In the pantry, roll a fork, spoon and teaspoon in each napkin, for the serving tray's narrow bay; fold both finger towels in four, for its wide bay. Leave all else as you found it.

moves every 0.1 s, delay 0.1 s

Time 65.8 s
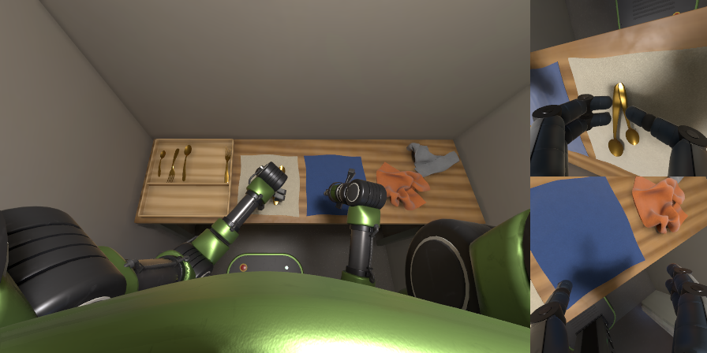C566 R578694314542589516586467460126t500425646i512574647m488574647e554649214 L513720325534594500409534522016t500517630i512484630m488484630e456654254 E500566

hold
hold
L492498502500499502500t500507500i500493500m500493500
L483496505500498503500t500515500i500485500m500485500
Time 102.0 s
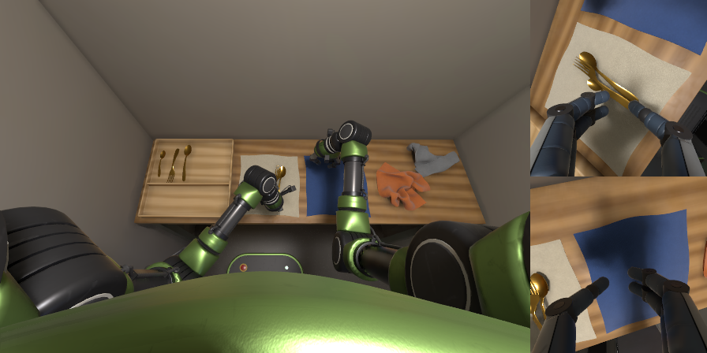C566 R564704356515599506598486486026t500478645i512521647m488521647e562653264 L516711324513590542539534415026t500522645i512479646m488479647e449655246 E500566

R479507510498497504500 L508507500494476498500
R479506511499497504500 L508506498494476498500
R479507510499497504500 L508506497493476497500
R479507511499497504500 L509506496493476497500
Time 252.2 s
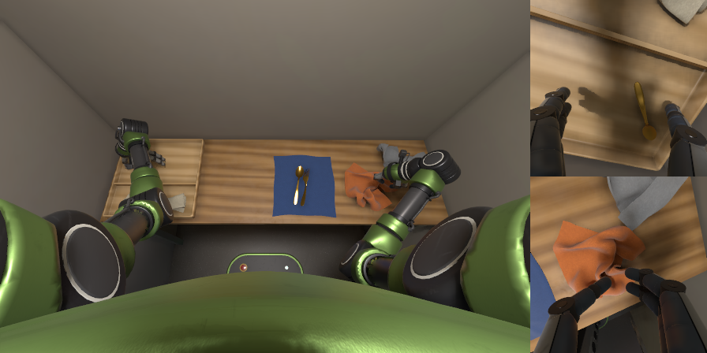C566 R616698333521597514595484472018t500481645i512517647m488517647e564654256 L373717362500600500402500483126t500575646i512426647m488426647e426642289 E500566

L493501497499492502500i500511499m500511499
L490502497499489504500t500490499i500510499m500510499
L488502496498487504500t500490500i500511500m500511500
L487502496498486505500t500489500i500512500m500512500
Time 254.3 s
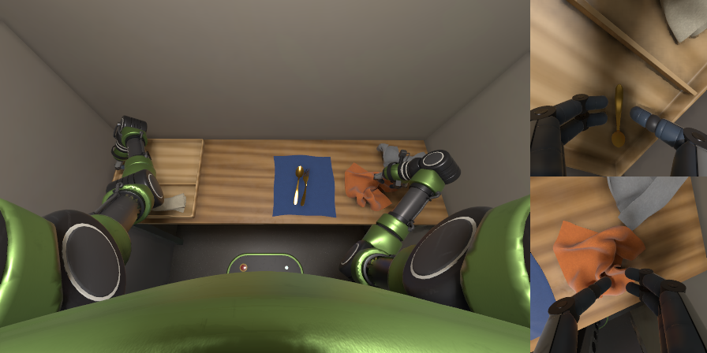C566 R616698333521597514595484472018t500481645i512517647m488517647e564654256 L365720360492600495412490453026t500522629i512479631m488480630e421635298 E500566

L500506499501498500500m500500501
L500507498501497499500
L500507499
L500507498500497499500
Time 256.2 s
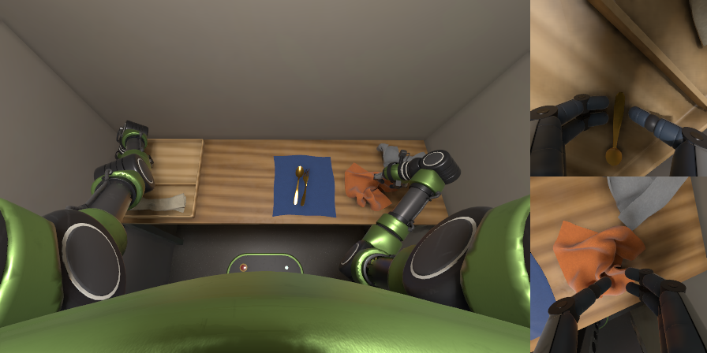C566 R616698333521597514595484472018t500481645i512517647m488517647e564654256 L364728359493600496416492446021t500519629i512482631m488482631e416628305 E500566

Lt500495500i500505500m500505500
Lt500495500i500505500m500505500
Lt500495500i500505500
Lt500497500i500505500m500502500
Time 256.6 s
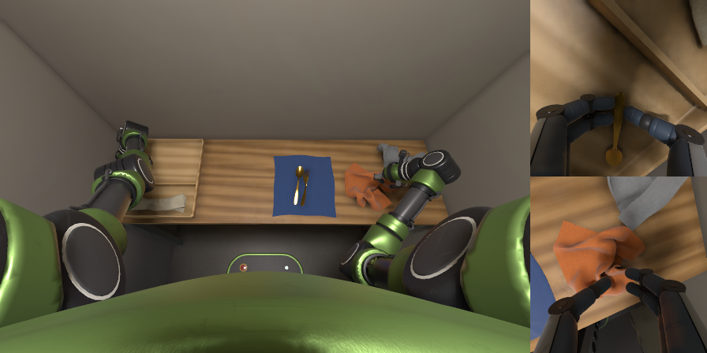C566 R616698333521597514595484472018t500481645i512517647m488517647e564654256 L364728359493600496416492446009t500514630i512487631m488488631e416628305 E500566

Lt500501500i500502500m500499500
Lt500499498i500501499m500501499
Lt500497498i500501499m500502499
hold
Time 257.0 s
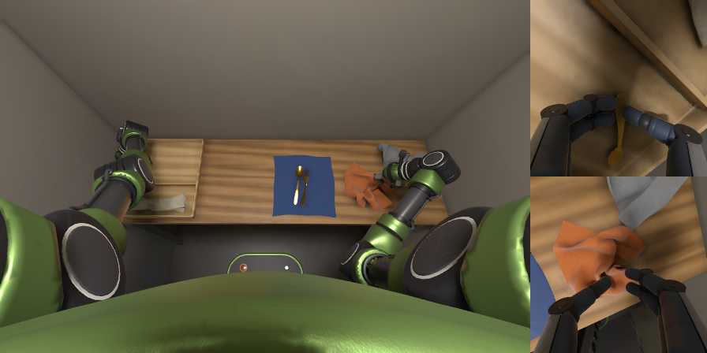C566 R616698333521597514595484472018t500481645i512517647m488517647e564654256 L364728359493600496416492446006t500512629i512490630m488489630e416628305 E500566

hold
Lt500498499i500502499m500502499
Lt500497499
hold
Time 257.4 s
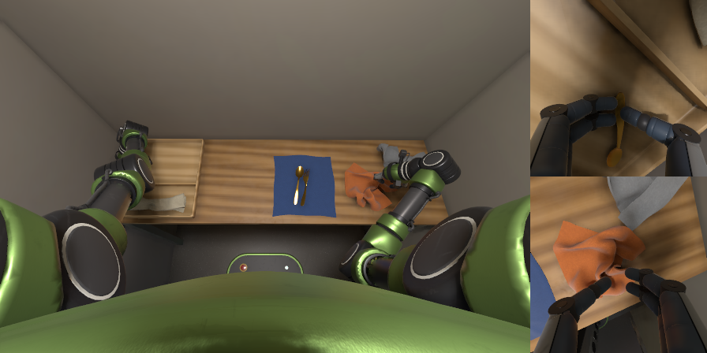C566 R616698333521597514595484472018t500481645i512517647m488517647e564654256 L364728359493600496416492446003t500511628i512490630m488491629e416628305 E500566

Lt500498499m500501500
hold
Lt500498499
hold
hold
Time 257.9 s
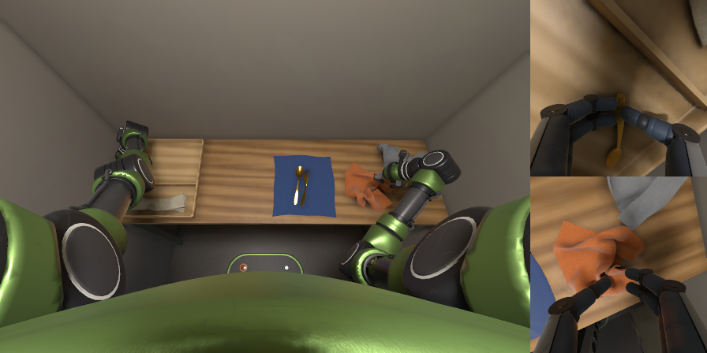C566 R616698333521597514595484472018t500481645i512517647m488517647e564654256 L364728359493600496416492446003t500510629i512490630m488491630e416628305 E500566

hold
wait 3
L500499498500500499500t500497498m500501500
L500500497t500496497i500503499m500502499
L499500496
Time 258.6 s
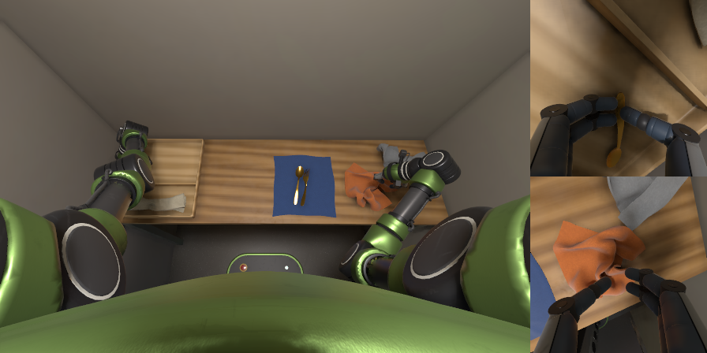C566 R616698333521597514595484472018t500481645i512517647m488517647e564654256 L364728359493600496416492446003t500510629i512490629m488491630e416628305 E500566

L498501496501500499500
L498501496t500496498
L498501497t500495498i500503500
Lt500495497m500503499
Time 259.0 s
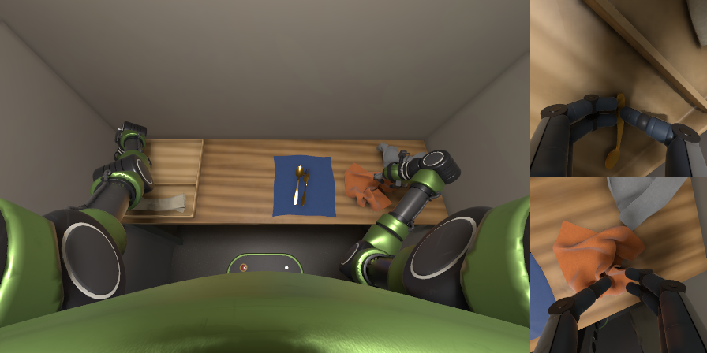C566 R616698333521597514595484472018t500481645i512517647m488517647e564654256 L363728359494600496416493446002t500510628i512491629m488492629e416628305 E500566

Lt500494497i500504500
Lt500494496i500504499
hold
hold
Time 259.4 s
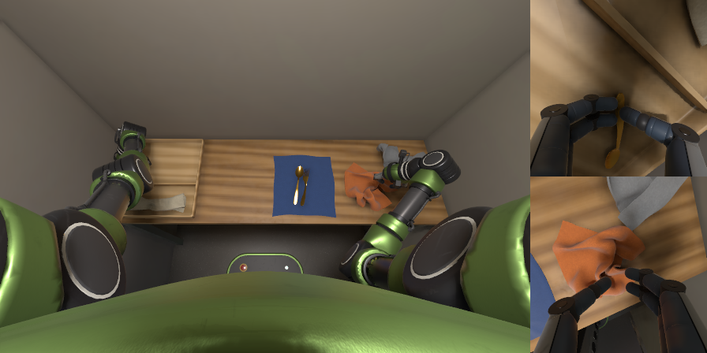C566 R616698333521597514595484472018t500481645i512517647m488517647e564654256 L363728359494600497416493446002t500510628i512490629m488492629e415628305 E500566

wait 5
L500500498t500497498i500502500m500502499
Lt500499500i500501500m500501500
L500499498499500501500t500502500i500499500m500498500
Lt500503500i500497500m500497500
Lt500505500i500495500m500496500
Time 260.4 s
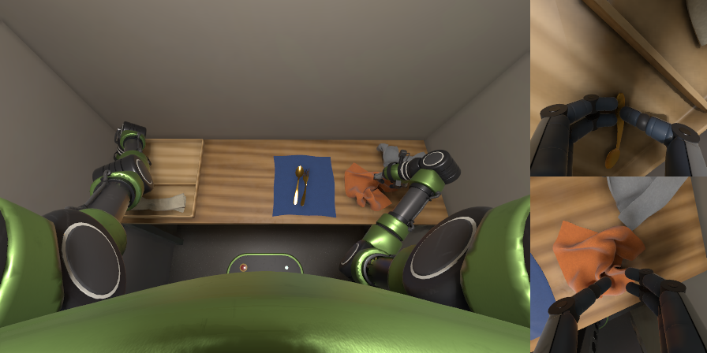C566 R616698333521597514595484472018t500481645i512517647m488517647e564654256 L363728359494600496416493446002t500510628i512490629m488491629e415628305 E500566

L500498499t500509501i500491501m500492501
Li500493501m500492501
hold
Li500498501
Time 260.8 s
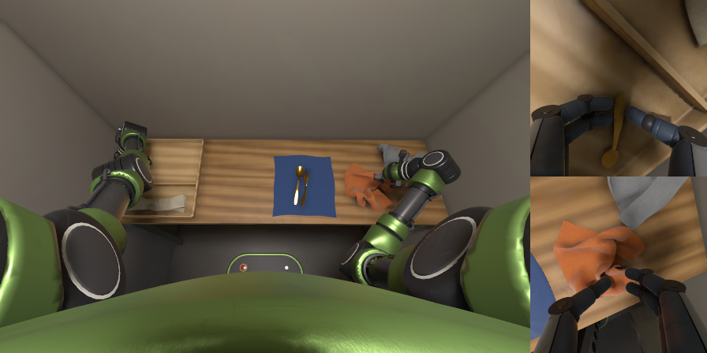C566 R616698333521597514595484472018t500481645i512517647m488517647e565654256 L363728359494600496416492446017t500518629i512483630m488484630e416628305 E500566

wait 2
L501499499500501500500
L500500500500502500500
L500500500500503500500
L499500501500504500500
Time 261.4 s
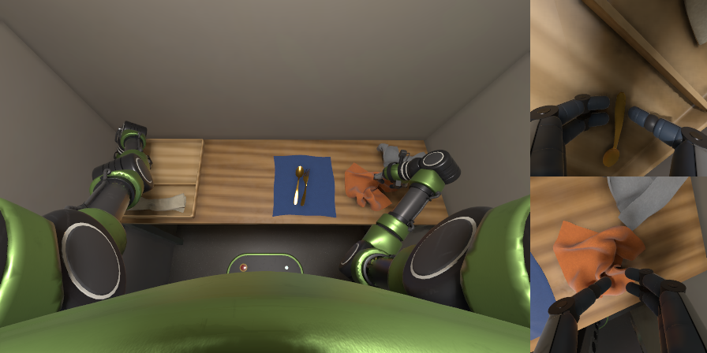C566 R616698333521597514595484472018t500481645i512517647m488517647e565654256 L363728359494600496416492447022t500520629i512481630m488481630e416628305 E500566

L499500501500504500500
L500499499500500500500m500499501
L501499498
hold
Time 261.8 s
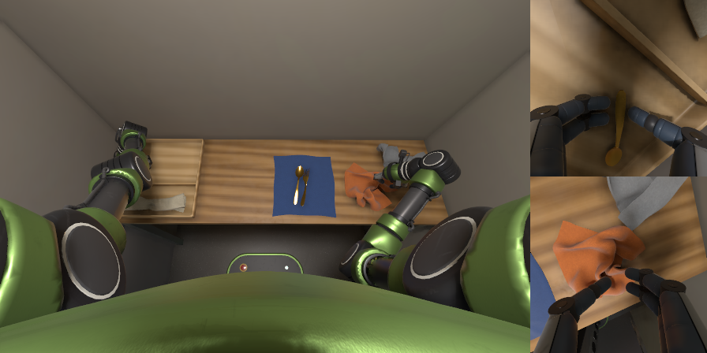C566 R616698333521597514595484472018t500481645i512517647m488517647e564654256 L363728360493600496414492450021t500520629i512481630m488482630e415627306 E500566

hold
Lm500499501
hold
Lt500499500
Lt500495500i500504500m500504500
L500500499500501500500m500505500
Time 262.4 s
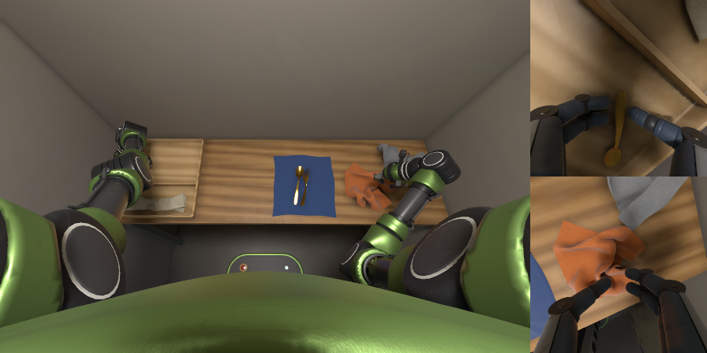C566 R616698333521597514595484472018t500481645i512517647m488517647e564654256 L363728359494600496415492448022t500520629i512481630m488482630e415627306 E500566

Lt500495500i500505500
L500500500500502501500t500495500i500504500m500504500
Lt500495500i500504500m500504500
Lt500495501i500504501m500504501
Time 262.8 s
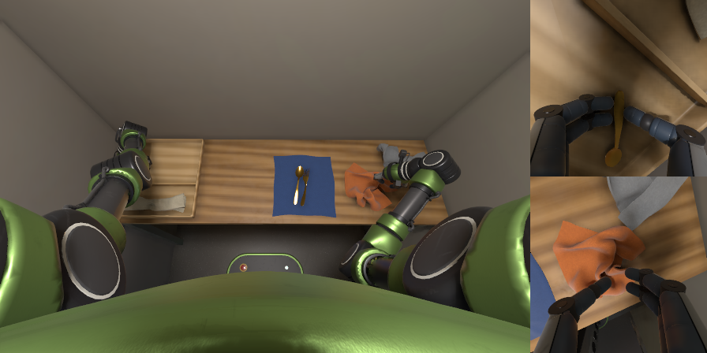C566 R616698333521597514595484472018t500481645i512517647m488517647e564654256 L363728359494600496414492449011t500514629i512486630m488486630e415627307 E500566

L500500499t500501500i500499501m500504501
Lt500499499i500500501m500499500
Lt500497498i500502499m500500499
Lt500496498i500502499m500500499
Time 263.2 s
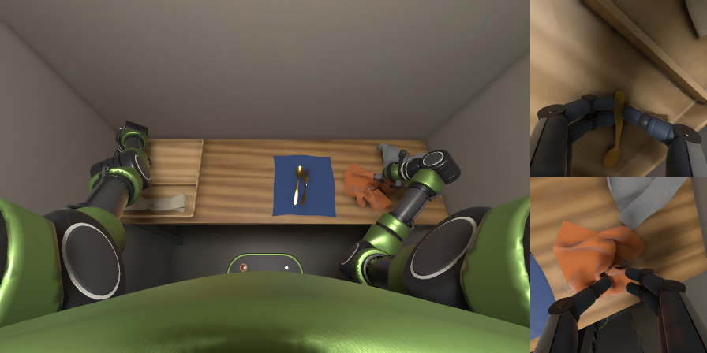C566 R616698333521597514595484472018t500481645i512517647m488517647e564654257 L363728360493600496414492450007t500513630i512487630m488490631e415626307 E500566

Lm500501499
Li500502499m500502499
hold
Li500502500
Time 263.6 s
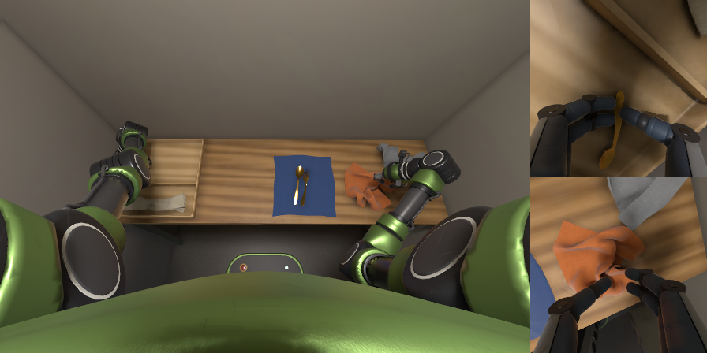C566 R616698333521597514595484472018t500481645i512517647m488517647e564654256 L363728360493600496414492450004t500510628i512488630m488490629e415626307 E500566

Lm500501500
hold
Lt500498500m500501500
Lt500497499i500502499m500502499
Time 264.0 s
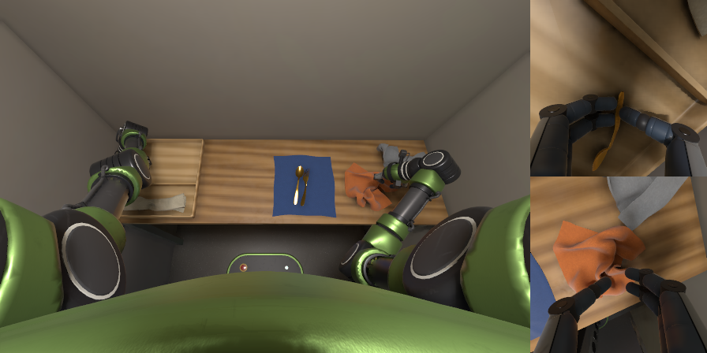C566 R616698333521597514595484472018t500481645i512517647m488517647e564654256 L363729360493600496414491450002t500509628i512490629m488491629e415626307 E500566

hold
Lm500502499
Li500502500
hold
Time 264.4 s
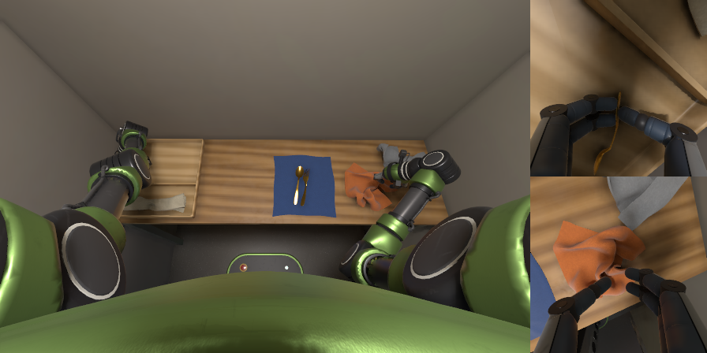C566 R616698333521597514595484472018t500481645i512517647m488517647e564654256 L363729360493600496414491450000t500508628i512490629m488491629e415626307 E500566

Lm500502499
Lt500496498i500503499m500504498
hold
Li500503499m500504498
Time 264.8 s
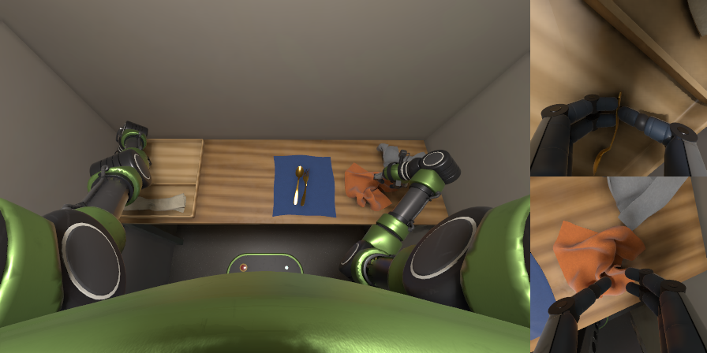C566 R616698333521597514595484472018t500481645i512517647m488517647e564654256 L363729360493600496414491450000t500508628i512491629m488492629e415626307 E500566

Lm500504498
Li500503499
hold
Lm500504498
Lt500496499i500503499
hold
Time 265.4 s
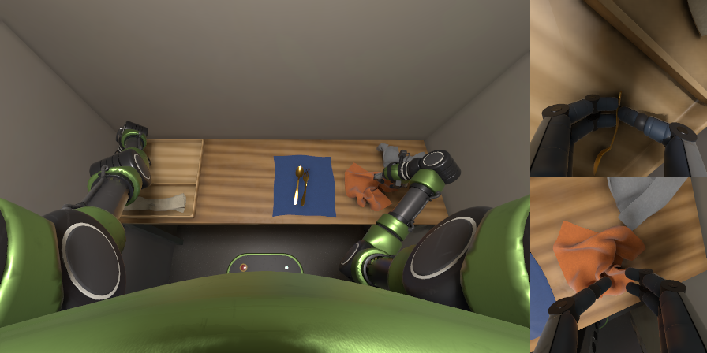C566 R616698333521597514595484472018t500481645i512517647m488517647e564654256 L363729360493600495414491450000t500507628i512492629m488492629e415626307 E500566

hold
L501497498
L501495498501500499500
L501492497t500496498i500504498m500505497
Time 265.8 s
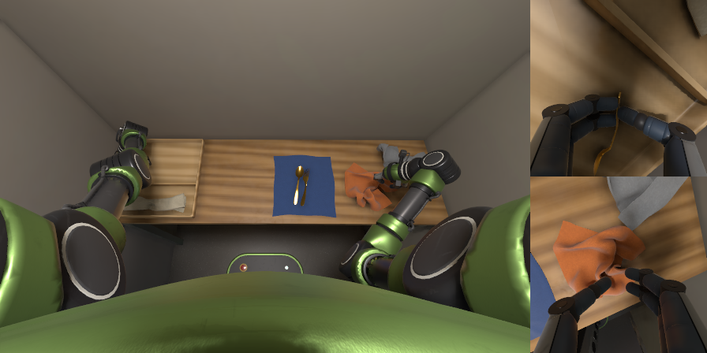C566 R616698333521597514595484472018t500481645i512517647m488517647e564654256 L363728360493600496414491450000t500507628i512492629m488492629e415626307 E500566

L500489497
L501487497501500499500
L500486498
L501487498
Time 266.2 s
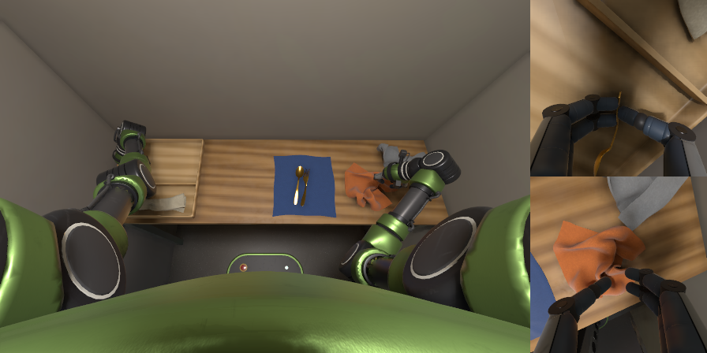C566 R616698333521597514595484472018t500481645i512517647m488517647e565654256 L363726359494600496414493450000t500507628i512492629m488493629e417631302 E500566

L501488499501500499500
L501490498
L500491499
hold
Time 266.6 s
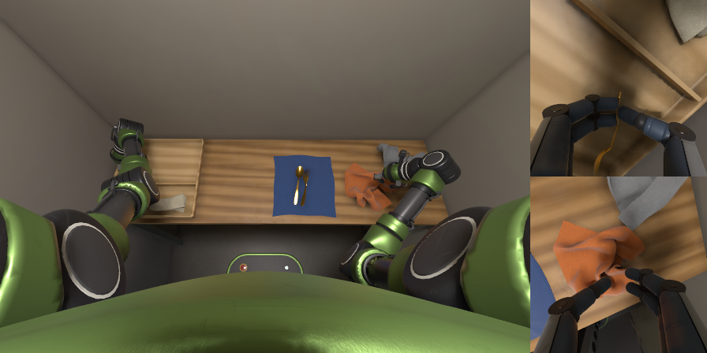C566 R616698333521597514595484472018t500481645i512517647m488517647e564654256 L363722359495600497414494450000t500507628i512492629m488493629e419634299 E500566

hold
hold
hold
L506491498501501499500m500506497
L513484496501503497500
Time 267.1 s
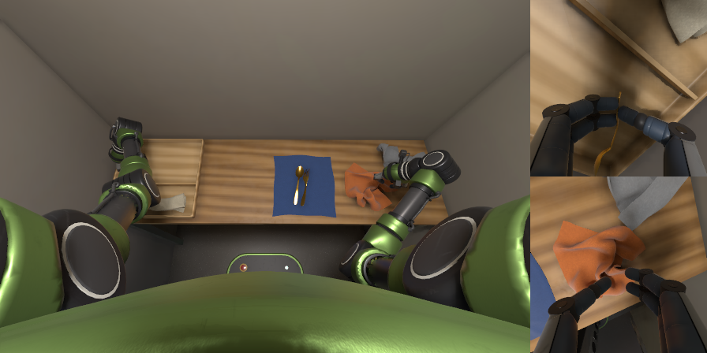C566 R616698333521597514595484472018t500481645i512517647m488517647e565654256 L363721359495600497414494450000t500507628i512492629m488493629e419635298 E500566

L526477493502505496500
L538475489503506495500
L548480487503506495500
L554487487503505495500
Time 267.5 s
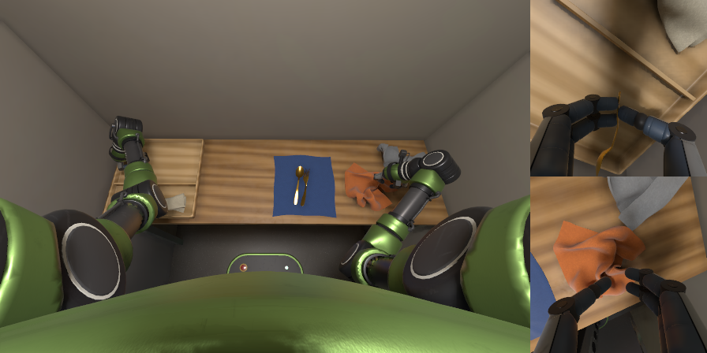C566 R616698333521597514595484472018t500481645i512517647m488517647e565654256 L369716358498600499412498453000t500507629i512492629m488493629e424641291 E500566

L558494489503505495500
L560498490502504495500
L560500490502504495500
L560501489502504496500
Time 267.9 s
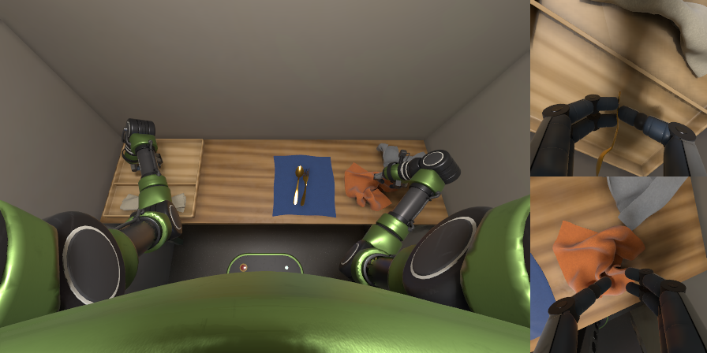C566 R616698333521597514595484472018t500481645i512517647m488517647e564654257 L386713355503600503409504458000t500507629i512492629m488493629e433647281 E500566

L560501489503504496500
L560500489503504496500
L561499489503504495500
L561499489502504495500
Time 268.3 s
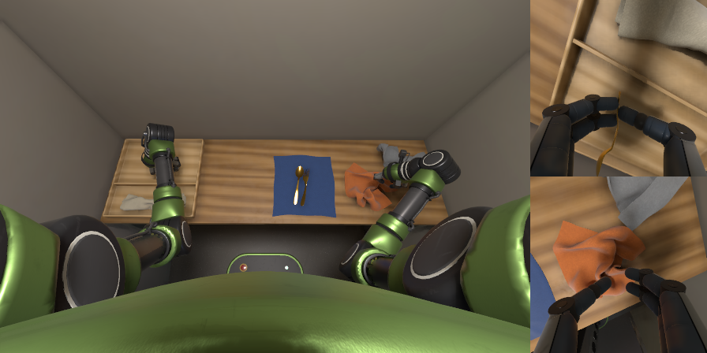C566 R616698333521597514595484472018t500481645i512517647m488517647e564654256 L405713352507600505408508462000t500507629i512492629m488493629e440651272 E500566

L560499490502505495500
L559499490502504496500
L558500492503504496500
L559502491502504496500
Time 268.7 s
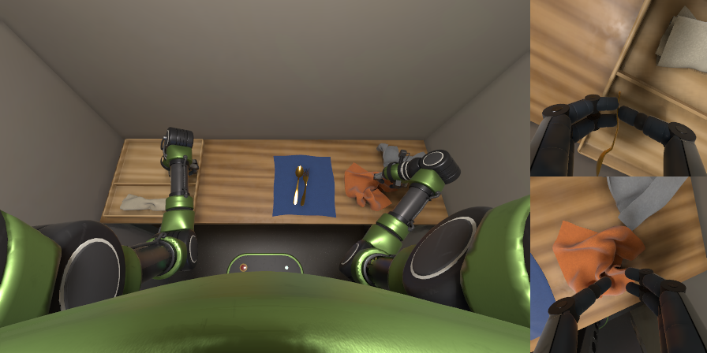C566 R616698333521597514595484472018t500481645i512517647m488517647e564654257 L424713349511599507407513467000t500507629i512492629m488493629e444653265 E500566

L558503492502503495500
L558504491501503495500
L558504492
L558505493501502496500
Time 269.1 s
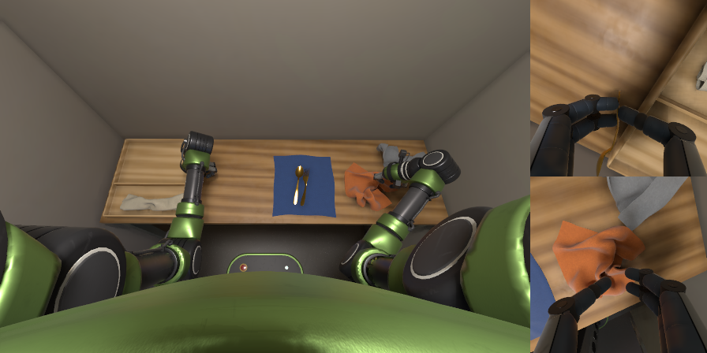C566 R616698333521597514595484472018t500481645i512517647m488517647e564654257 L443713347516598509406518471000t500507629i512492629m488493629e446653261 E500566

L559506493501501496500
L559506493501502496500
L560505492501501496500
L560505491501502496500
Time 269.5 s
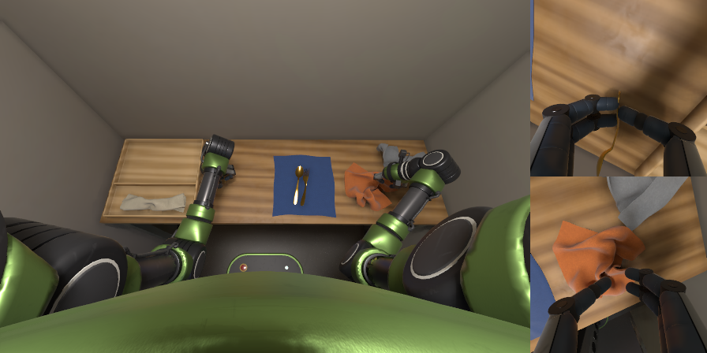C566 R616698333521597514595484472018t500481645i512517647m488517647e564654257 L462715345519598509406521472000t500507629i512492629m488493629e449654260 E500566

L560504491501501496500
L559504492501502496500
L559503492500501497500
L559504492499501498500
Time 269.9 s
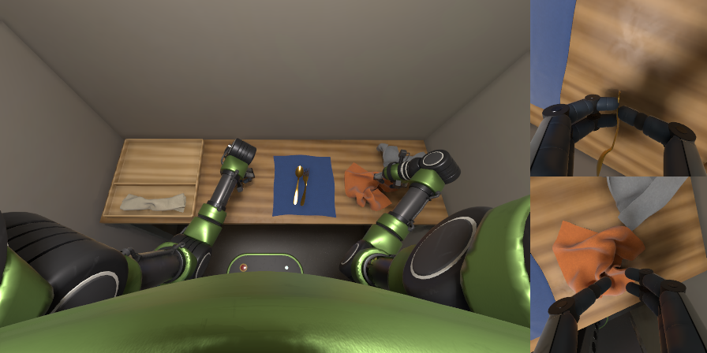C566 R616698333521597514595484472018t500481645i512517647m488517647e564654257 L481717343523597510407525474000t500507629i512492629m488493629e452653262 E500566

L559503492498500500500
L560502493498500501500
L559502493497500503500
L559502494497500503500
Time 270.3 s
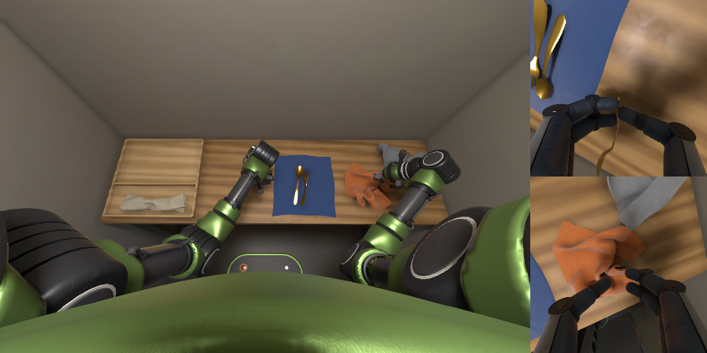C566 R616698333521597514595484472018t500481645i512517647m488517647e564654257 L499718341523597509407525474000t500507629i512492629m488493629e458652267 E500566

L559502495496500504500
L560502495496500504500
L560503494496500506500
L559504494496500508500
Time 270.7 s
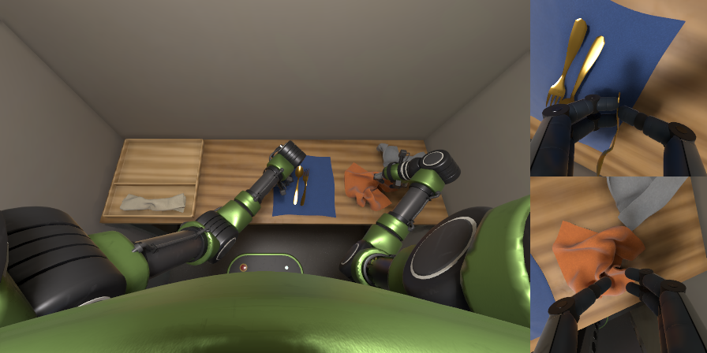C566 R616698333521597514595484472018t500481645i512517647m488517647e564654257 L518719339519598505406519473000t500507629i512492629m488493629e469647276 E500566

L551504494496500509500
L540502494497500508500
L525501495498500506500
hold
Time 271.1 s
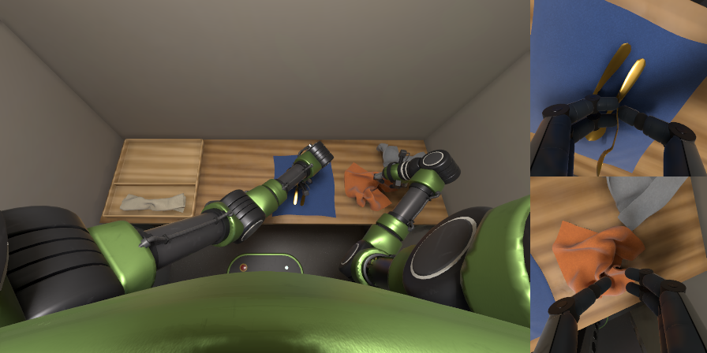C566 R616698333521597514595484472018t500481645i512517647m488517647e564654256 L535721338510600501404509473000t500507629i512492629m488493629e486636286 E500566

L503499498
hold
hold
hold
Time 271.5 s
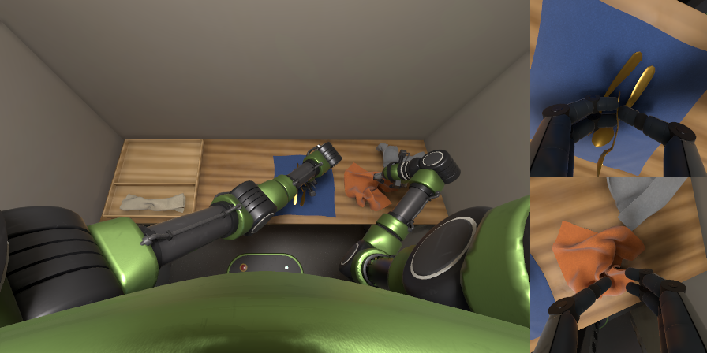C566 R616698333521597514595484472018t500481645i512517647m488517647e563654256 L538721337507600500404506472000t500507629i512492629m488493629e491632288 E500566

hold
Lt500496498i500504499m500506496
L498499499
hold
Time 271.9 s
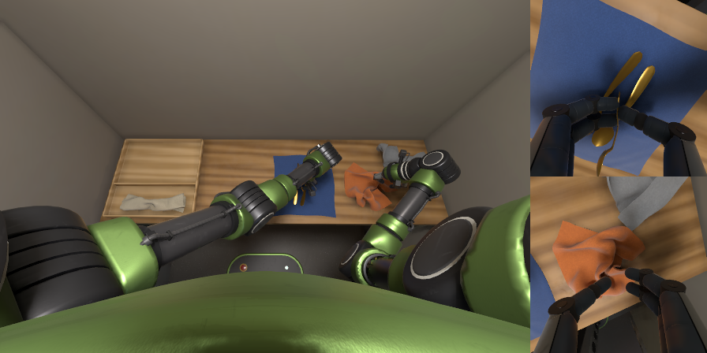C566 R616698333521597514595484472018t500481645i512517647m488517647e564654256 L538721337507600500404506473000t500507629i512492629m488493629e491632288 E500566

hold
hold
hold
hold
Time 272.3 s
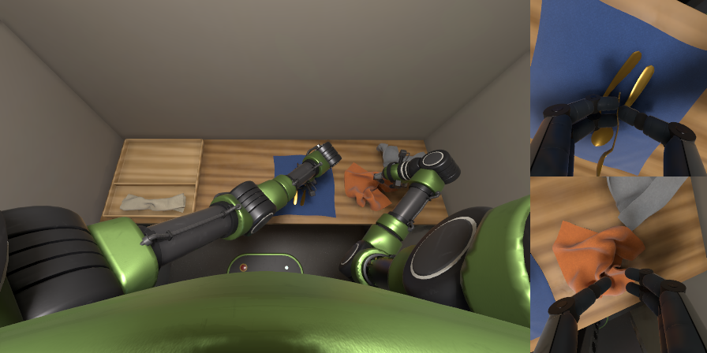C566 R616698333521597514595484472018t500481645i512517647m488517647e564654256 L538721337507600500404506472000t500507629i512492630m488494629e491632288 E500566

L499500499
L499502499500501500500
L499504498499501500500
L498506498499502500500
L498506498499502501500
L498507499499502501500
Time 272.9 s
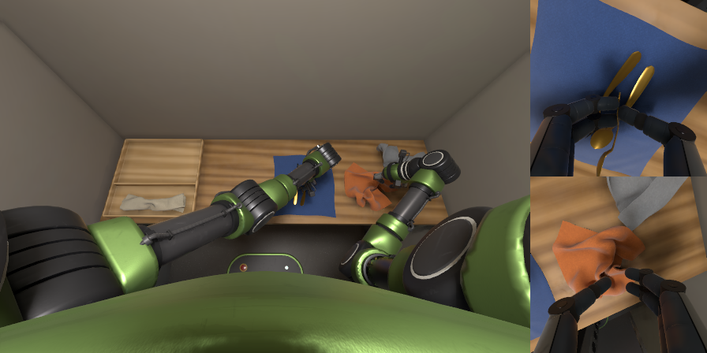C566 R616698333521597514595484472018t500481645i512517647m488517647e564654256 L538723337506600499404506473000t500507629i512492630m488494629e492631289 E500566

L499507499499502501500
L499507498499502500500
L499506498499502500500
L499506498499502500500
